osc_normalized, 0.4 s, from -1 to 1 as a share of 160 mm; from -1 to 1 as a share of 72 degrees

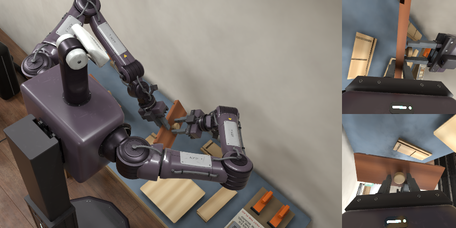R 440 -118 177, -30 72 -63, -84 -51 -18, 42. L 398 -91 182, 23 -59 -78, 29 -72 63, 18. Base. Camera -322 -585 1367, 52 35 -78, 68 -72 13

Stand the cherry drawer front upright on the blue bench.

[0.104, -0.276, 0.228, 0.000, 0.000, 0.000, 0.23, 0.012, 0.005, -0.009, 0.001, 0.011, 0.013, 1.00, 0.000, 0.000, 0.000]
